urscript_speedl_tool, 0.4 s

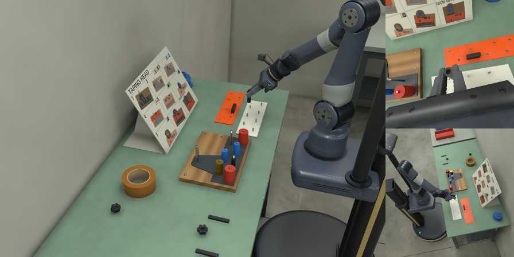R 229 845 1440, -66 74 15, 21 -1 98, 15. Base. Camera 997, -1 58 81, 100 1 0

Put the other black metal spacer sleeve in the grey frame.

speedl(in_tool([0.033, -0.209, 0.030, 0.47, -0.01, -0.49]), a=5)
rq_move(254)
set_base([0.000, 0.000, 0.000])
